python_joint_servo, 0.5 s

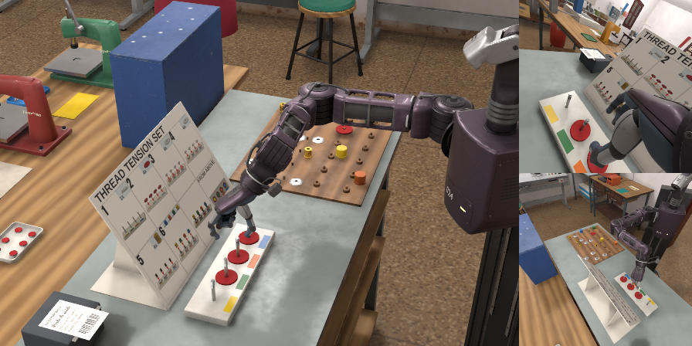R joints 90 36 -87 95 58 -69 77, 603 -81 120, 4 21 -98, 99 -16 1, 35, tips 13 7 98, 13 72 100, 6 37 62, -8 34 55, -18 33 50. Torso joints 609. Base. Camera 834 1130 1127, -19 -80 -57, -97 25 -2
arm.servo_j([1.562, 0.631, -1.517, 1.650, 1.010, -1.212, 1.338])
arm.gripper.move(0.035)
arm.move_thumb(0.013, 0.007, 0.098)
arm.move_index(0.013, 0.072, 0.100)
arm.move_middle(0.006, 0.037, 0.062)
arm.move_ring(-0.008, 0.034, 0.055)
arm.move_little(-0.018, 0.033, 0.050)
torso.move(0.609)
base.move(0.000, 0.000, 0.000)

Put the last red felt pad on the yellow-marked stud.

arm.servo_j([1.560, 1.034, -1.501, 2.034, 1.058, -1.207, 1.296])
arm.gripper.move(0.020)
arm.move_thumb(0.013, 0.013, 0.097)
arm.move_index(0.013, 0.067, 0.098)
arm.move_middle(0.005, 0.037, 0.060)
arm.move_ring(-0.008, 0.034, 0.054)
arm.move_little(-0.017, 0.033, 0.048)
